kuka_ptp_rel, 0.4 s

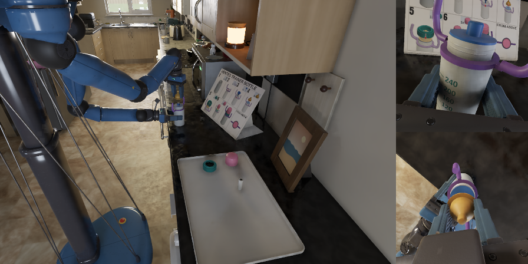R joints -43 46 65 0 -105 0, 532 208 190, 7 7 -99, 68 -73 0, 36. L joints 6 -16 92 122 -16 56, 535 208 62, 99 -14 -9, -14 -99 0, 60. Torso joints 806. Base. Camera 231 -937 682, 29 80 -53, 94 -34 1

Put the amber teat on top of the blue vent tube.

R: PTP_REL {A1 -0.05, A2 -1.38, A3 -2.34, A4 0.01, A5 3.74, A6 0.05}
R: GRIP(26.7)
L: PTP_REL {A1 -0.09, A2 -0.02, A3 0.02, A4 0.13, A5 0.08, A6 -0.14}
L: GRIP(51.0)
